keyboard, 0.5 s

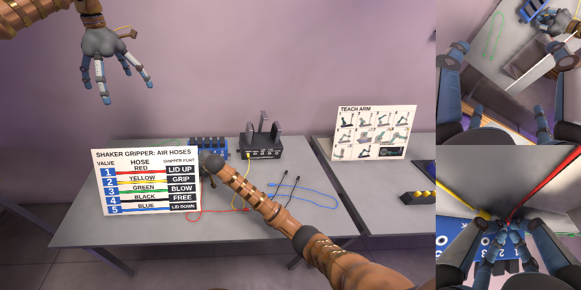R -94 751 636, -29 72 63, -86 -49 16, 13, tips 0 -17 179, 16 0 178, 0 16 179, -16 0 178. L -361 305 633, 0 100 0, 100 0 4, 195, tips 0 110 179, 110 0 179, 0 -110 179, -110 0 179. Base. Camera 781, 0 70 72, 100 0 0

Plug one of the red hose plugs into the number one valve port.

R> d10 s14 q1 index 0 0 1
